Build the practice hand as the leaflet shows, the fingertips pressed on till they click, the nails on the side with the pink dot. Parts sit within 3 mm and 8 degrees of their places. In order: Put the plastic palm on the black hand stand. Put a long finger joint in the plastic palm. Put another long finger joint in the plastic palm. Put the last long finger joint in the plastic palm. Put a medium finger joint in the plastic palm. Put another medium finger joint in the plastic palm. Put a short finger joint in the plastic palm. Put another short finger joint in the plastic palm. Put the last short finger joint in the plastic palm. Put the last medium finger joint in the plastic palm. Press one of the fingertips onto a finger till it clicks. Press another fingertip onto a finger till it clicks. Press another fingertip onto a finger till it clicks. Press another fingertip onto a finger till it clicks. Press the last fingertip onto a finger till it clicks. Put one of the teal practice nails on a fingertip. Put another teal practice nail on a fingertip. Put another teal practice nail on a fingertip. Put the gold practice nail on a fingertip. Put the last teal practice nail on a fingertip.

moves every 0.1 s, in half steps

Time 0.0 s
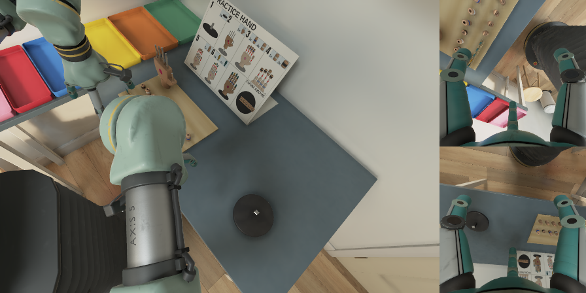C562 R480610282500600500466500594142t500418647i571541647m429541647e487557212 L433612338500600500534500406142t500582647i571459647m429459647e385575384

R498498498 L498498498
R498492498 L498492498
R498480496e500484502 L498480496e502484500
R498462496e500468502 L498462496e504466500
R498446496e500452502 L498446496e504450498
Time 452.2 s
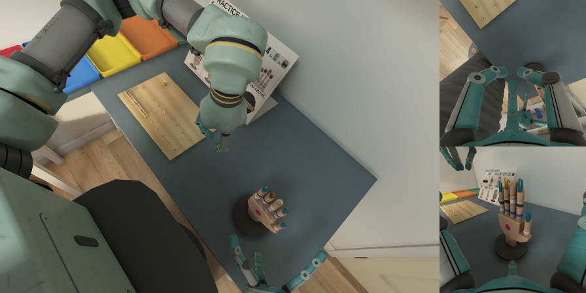C562 R541628258515500599586550487142t500391627i596555629m404555629e515633132 L505604314501600501577499564020t500518646i516491647m484491646e454550358

L415524577
L415528575
L415526575
L417524577
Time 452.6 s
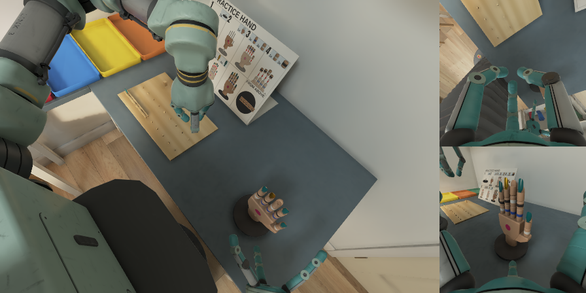C562 R541628258515500599586550487142t500391627i596555629m404555629e515633132 L489610329501600501577499564020t500518646i516491647m484491646e432554364

L419524577
L419528575500498502500
L417528575
L413528577
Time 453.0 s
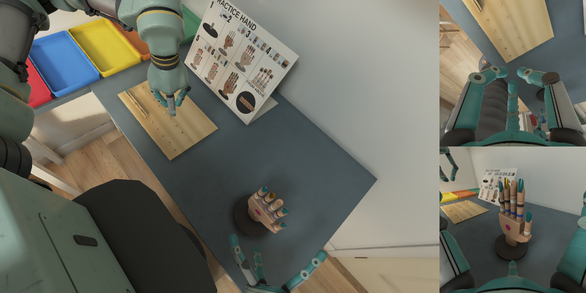C562 R541628258515500599586550487142t500391627i596555629m404555629e515633132 L474615343500600500576500565020t500518646i516491647m484491646e410558364

L413528577
L415528573
L417528573
L415526575
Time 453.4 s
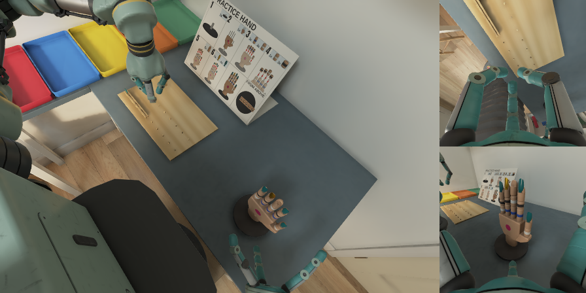C562 R541628258515500599586550487142t500391627i596555629m404555629e515633132 L458621358500600500576500565020t500518646i516491647m484491646e390562360

L413526579
L413528581
L415526579
L417524575502498500500
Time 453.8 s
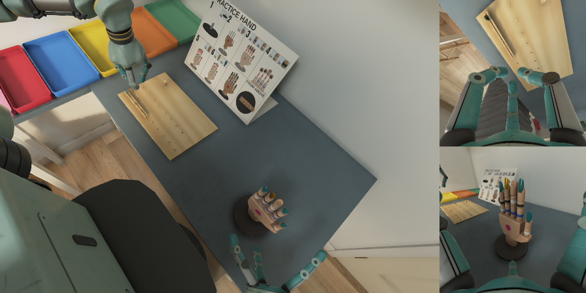C562 R541628258515500599586550487142t500391627i596555629m404555629e515633132 L442626373500600500576500565020t500518646i516491647m484491646e376566353

L418526571
L420532567
L430544558
L443554549
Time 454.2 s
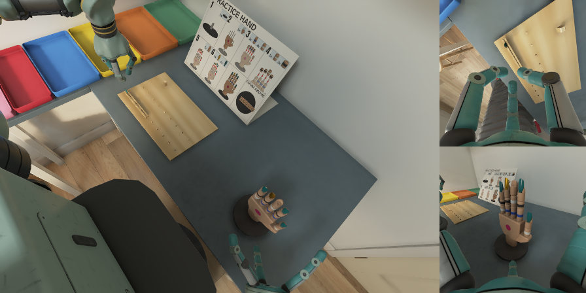C562 R541628258515500599586550487142t500391627i596555629m404555629e515633132 L427634386500600500576500565020t500518646i516491647m484491646e368568348

L460560536
L472560524
L483558513
L492552508
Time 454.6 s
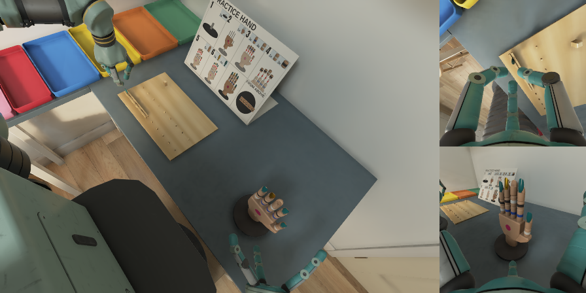C562 R541628259515500599586550487142t500391627i596555629m404555629e515633132 L422646391500600500576500565020t500518646i516491647m484491646e368569348

L496542502
L498532500
L498520498
L498512498
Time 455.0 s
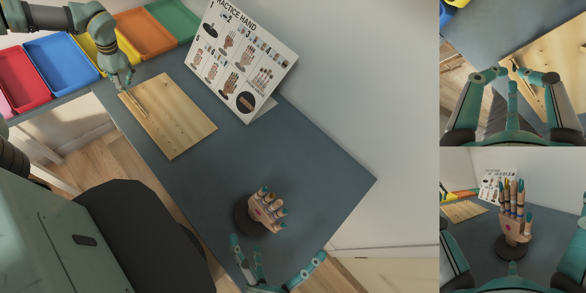C562 R541628258515500599586550487142t500391627i596555629m404555629e515633132 L422652391500600500576500565020t500518646i516491647m484491646e370570349

L500504498
L500500496
hold
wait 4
L502496496
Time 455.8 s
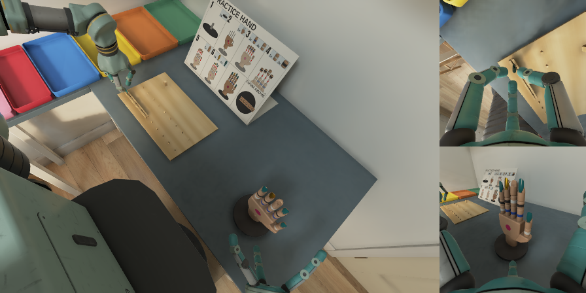C562 R541628258515500599586550487142t500391627i596555629m404555629e515633132 L422653391500600501576500565020t500518646i516491647m484491646e370570349

hold
L502496496
hold
hold
L502498498t500502500i502499500m498499500
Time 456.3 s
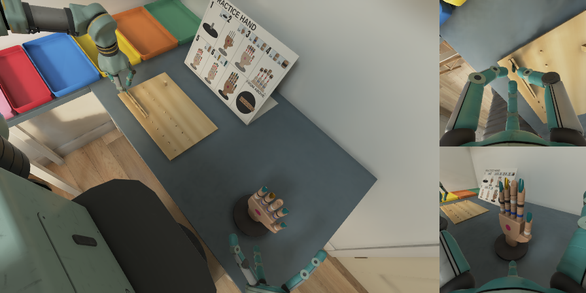C562 R541628258515500599586550487142t500391627i596555629m404555629e515633132 L422653391500600501576500566020t500518646i516491647m484491646e370570349

L502502500
L502506502
L502510502498500500500
L502512500
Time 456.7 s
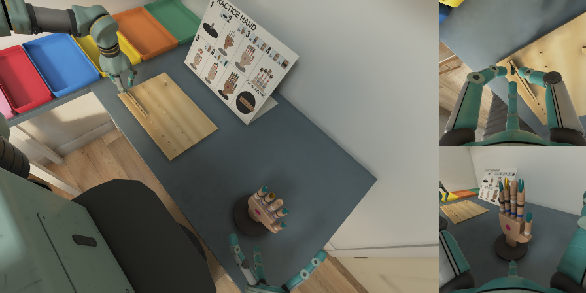C562 R541628258515500599586550487142t500391627i596555629m404555629e515633132 L423655391500600500576500566024t500520646i517490647m483490646e371571350

L502514498
L502512498
L502508498
L500504498
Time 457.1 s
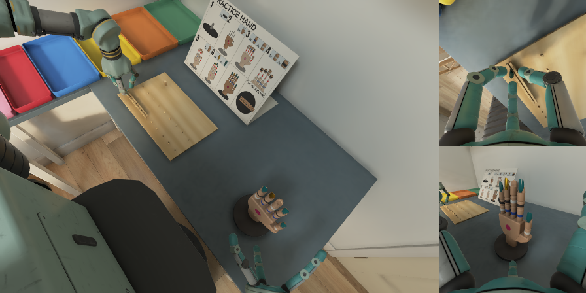C562 R541628258515500599586550487142t500391627i596555629m404555629e515633132 L423657392500600500576500565024t500520646i517490647m483490646e372571351

L498502498
hold
L500498496
L500498496
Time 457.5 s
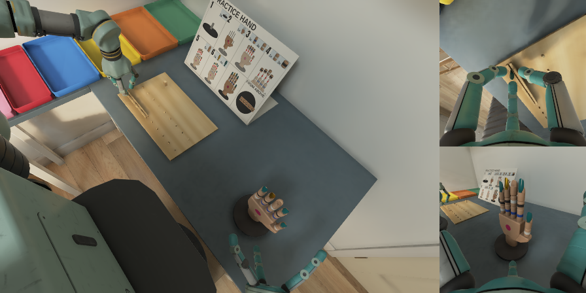C562 R541628258515500599586550487142t500391627i596555629m404555629e515633132 L423658391500600500576500565024t500520646i517490647m483490646e372571351

hold
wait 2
L498496500t500495500i495503500m504502500
L496496500
L496496500t500495500m504502500
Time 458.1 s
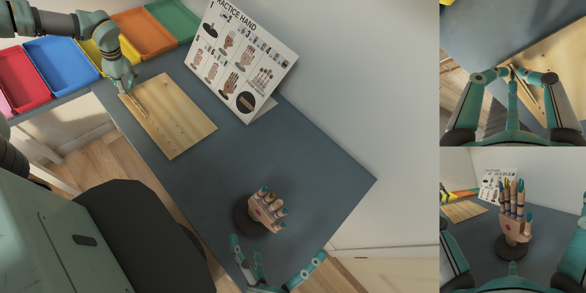C562 R541628258515500599586550487142t500391627i596555629m404555629e515633132 L422658392500600500576500565016t500516647i514492647m485491647e372571351

L496496500t500495500i495503500m504503500
L496496500t500495500i495503500m504503500
Lt500495500i495503500m504503500
Lt500495500i495503499m505503500
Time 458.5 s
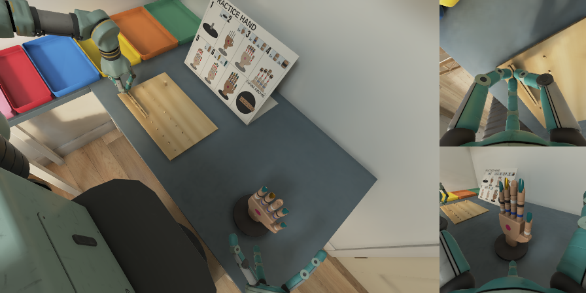C562 R541628258515500599586550487142t500391627i596555629m404555629e515633132 L422658392500600500576500565005t500510647i509495647m489494647e372571351

Lt500495500i495503499m505502500
Lt500497500i495503500m505503500
Lt500497498i496503497m504502497
Lt500494496i492505494m508505494
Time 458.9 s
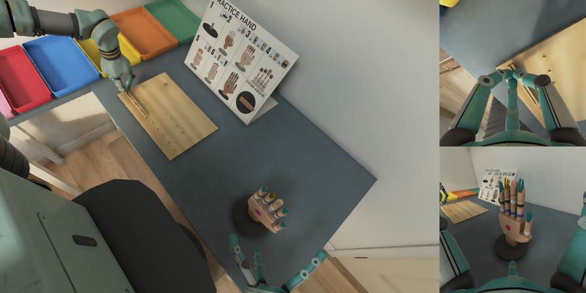C562 R541628258515500599586550487142t500391627i596555629m404555629e515633132 L422658392500600500576500565001t500509647i507496647m492495647e372571351

Lt500493495i491505493m508506493
Lt500494497i493504496m506505496
Lt500495497
Li494504497m505505497
hold
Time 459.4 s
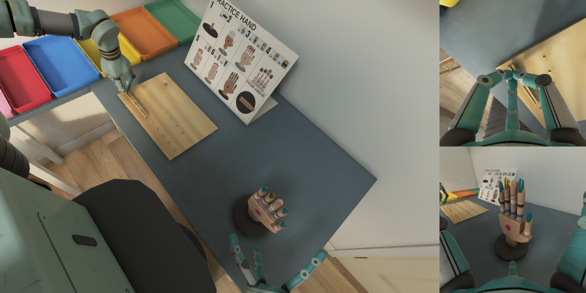C562 R541628258515500599586550487142t500391627i596555629m404555629e515633132 L422658392500600500576500565001t500509646i506496646m492495646e372571351

hold
L500494496
L500488496
L500480498
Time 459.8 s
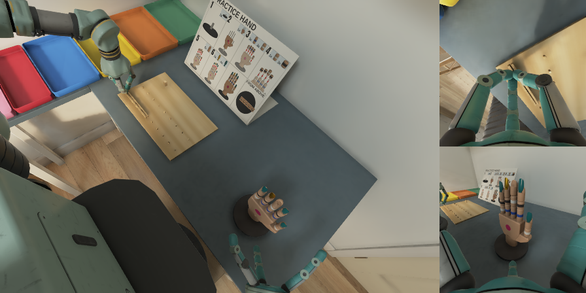C562 R541628259515500599586550487142t500391627i596555629m404555629e515633132 L422658392500600500576500565001t500509646i506496646m492495646e372571350

L500472498
L500464498
L500458500
L502450500
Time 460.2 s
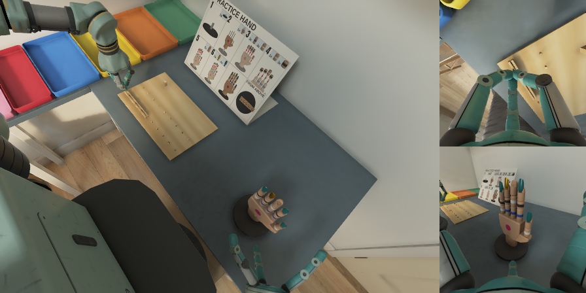C562 R541628258515500599586550487142t500391627i596555629m404555629e515633132 L422652392500600500576500565001t500509646i506496646m492495646e370570350

L504442496
L508432492
L513424487
L521420479i495504496m505506496
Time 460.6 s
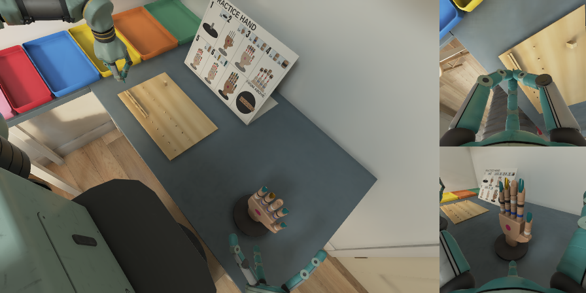C562 R541628258515500599586550487142t500391627i596555629m404555629e515633132 L423640391500600500576500565001t500509646i506496646m492495646e369569348

L530422468
L543428455t500493497i494505496
L554436441m506506496
L566446432i493505496
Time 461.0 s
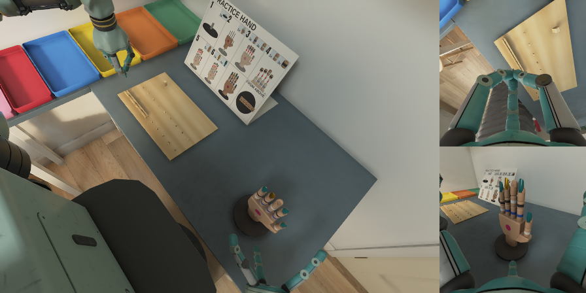C562 R541628258515500599586550487142t500391627i596555629m404555629e515633132 L431627384500600500576500566000t500509646i506497646m492496646e370568349

Re502500502 L576456428t500492496i492506495m507507495e539484524
L583462423e548480529
L585464421e556478531
L583468419
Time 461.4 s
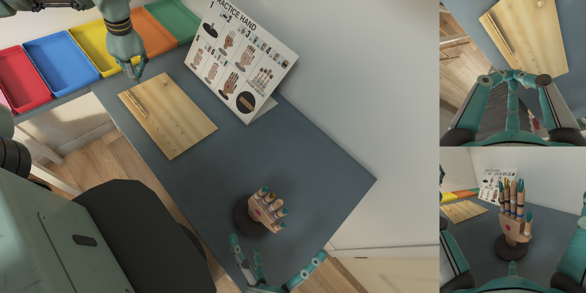C562 R541628258515500599586550487142t500391627i596555629m404555629e515633132 L446620370500600500576500565000t500509646i506497646m492496646e378564354

L581468419
L579464419i493506495
L577462419
L577464421
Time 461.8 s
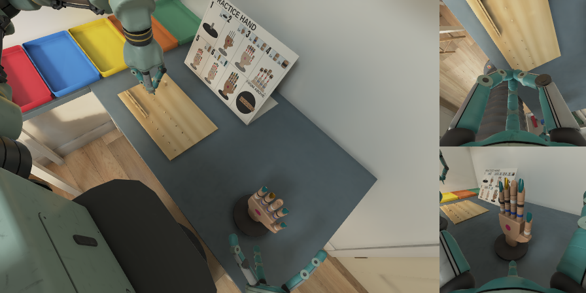C562 R541628258515500599586550487142t500391627i596555629m404555629e515633132 L461613355500600500576500565000t500509646i506497646m492496646e392560360

L579464423
L579464425
L581460425
L579462423e610468507
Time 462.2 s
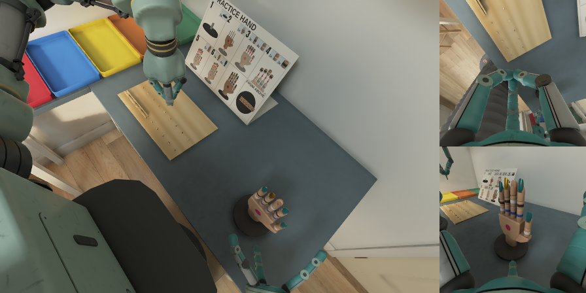C562 R541628258515500599586550487142t500391627i596555629m404555629e515633132 L476607341500600500576500566000t500509646i506497646m492496646e411556364

L579466421
L577468423
L575466424500502498500
L574466428t500491495
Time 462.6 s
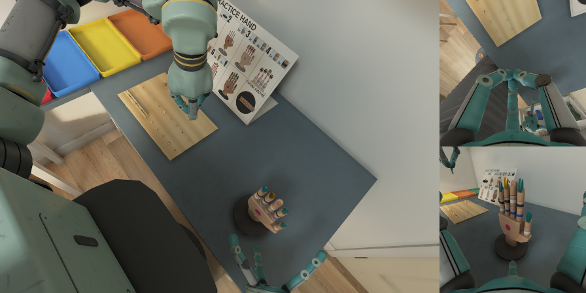C562 R541628258515500599586550487142t500391627i596555629m404555629e515633132 L491601327500600500576500565000t500509646i506497646m492496646e432550363

L576468430
L577470424
L577474419
L575480416
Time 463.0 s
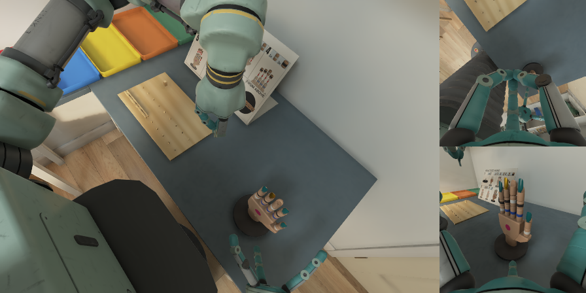C562 R541628258515500599586550487142t500391627i596555629m404555629e515633132 L506596313500600500576500565000t500508646i506497646m492496646e453546357

L573486418
L571492420
L569496420i494506496
L565500424
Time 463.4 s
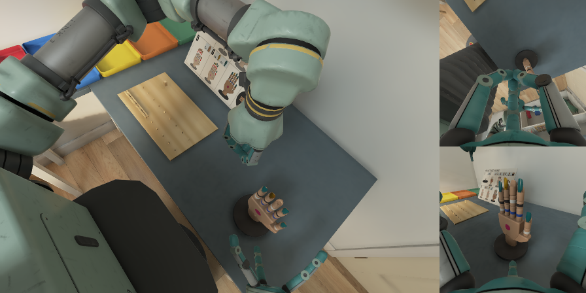C562 R541628258515500599586550487142t500391627i596555629m404555629e515633132 L521594298500600500576500565000t500508646i506497646m492496646e472544347

L558502429
L556502437
L554500441
L549500447t500492496i497504498m505506497
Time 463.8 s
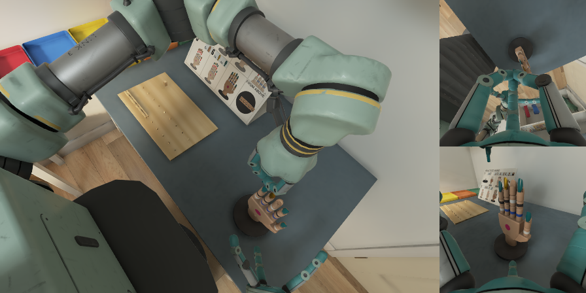C562 R541628258515500599586550487142t500391627i596555629m404555629e515633132 L532595285500600500576500565000t500508646i505498646m492496646e485544336

L545500453t500494497i498503499m503505498
L536506460t500493497
L530512466i498503498m504505497
L521522479
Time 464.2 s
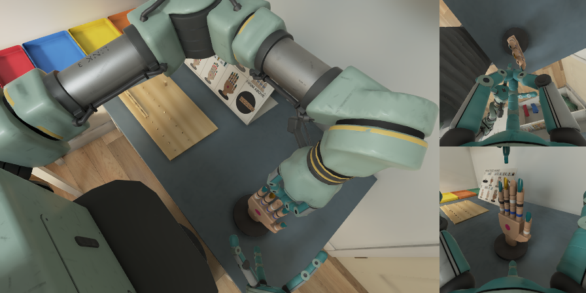C562 R541628258515500599586550487142t500391627i596555629m404555629e515633132 L540596277500600500576500565000t500508646i506497646m491496646e492544327

L513528491
L506526500
L502520504
L500514502
